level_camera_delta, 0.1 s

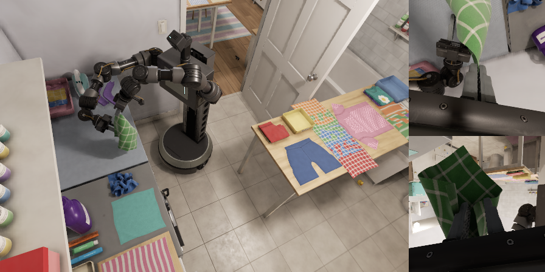R -408 1200 825, 91 35 -20, 13 20 97, 23. L -373 998 795, -45 88 -12, -12 -20 -97, 2. Base. Camera 2238, 8 83 56, 100 -9 0

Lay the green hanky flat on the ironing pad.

R500500500500500500498 L500500500500500500501 B500500500
